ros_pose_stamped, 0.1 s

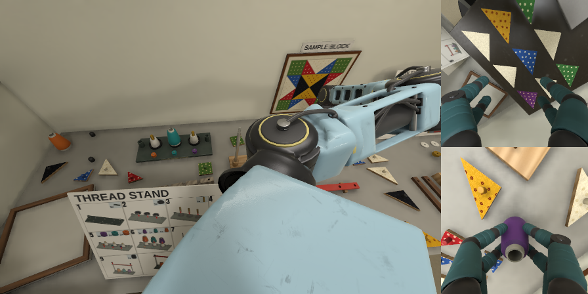R -37 -678 57, 0 0 -100, 92 -39 0, 22, tips 19 -18 130, 19 20 131, -19 20 130, -19 -20 131. L 433 315 313, 0 0 -100, 13 99 0, 80, tips 18 48 131, 19 -48 131, -19 -49 131, -19 48 131. Base. Head -64 52. Camera 84 -68 629, 27 -55 -79, -90 -44 0
right_pose: {position: {x: -0.0371, y: -0.6782, z: 0.0570}, orientation: {x: -0.833, y: -0.553, z: 0.002, w: 0.001}}
right_gripper: {position: 0.0220}
right_thumb: {thumb_x: 0.0189, thumb_y: -0.0179, thumb_z: 0.1304}
right_index: {index_x: 0.0186, index_y: 0.0204, index_z: 0.1309}
right_middle: {middle_x: -0.0186, middle_y: 0.0202, middle_z: 0.1305}
right_ring: {ring_x: -0.0186, ring_y: -0.0198, ring_z: 0.1307}
left_pose: {position: {x: 0.4334, y: 0.3148, z: 0.3134}, orientation: {x: 0.063, y: 0.998, z: -0.001, w: 0.001}}
left_gripper: {position: 0.0804}
left_thumb: {thumb_x: 0.0181, thumb_y: 0.0482, thumb_z: 0.1308}
left_index: {index_x: 0.0186, index_y: -0.0485, index_z: 0.1309}
left_middle: {middle_x: -0.0186, middle_y: -0.0485, middle_z: 0.1310}
left_ring: {ring_x: -0.0186, ring_y: 0.0484, ring_z: 0.1312}
base: {forward: 0.0000, left: 0.0000, turn_left: 0.000}
head: {pan: -1.111, tilt: 0.910}

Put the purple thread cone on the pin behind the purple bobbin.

right_pose: {position: {x: -0.0371, y: -0.6779, z: 0.0694}, orientation: {x: -0.833, y: -0.553, z: 0.001, w: 0.001}}
right_gripper: {position: 0.0071}
right_thumb: {thumb_x: 0.0185, thumb_y: -0.0048, thumb_z: 0.1256}
right_index: {index_x: 0.0186, index_y: -0.0009, index_z: 0.1229}
right_middle: {middle_x: -0.0186, middle_y: 0.0011, middle_z: 0.1230}
right_ring: {ring_x: -0.0186, ring_y: -0.0004, ring_z: 0.1233}
left_pose: {position: {x: 0.4335, y: 0.3149, z: 0.3133}, orientation: {x: 0.063, y: 0.998, z: -0.001, w: 0.001}}
left_gripper: {position: 0.0810}
left_thumb: {thumb_x: 0.0182, thumb_y: 0.0484, thumb_z: 0.1308}
left_index: {index_x: 0.0186, index_y: -0.0484, index_z: 0.1309}
left_middle: {middle_x: -0.0186, middle_y: -0.0485, middle_z: 0.1309}
left_ring: {ring_x: -0.0186, ring_y: 0.0484, ring_z: 0.1311}
base: {forward: -0.0001, left: 0.0000, turn_left: 0.000}
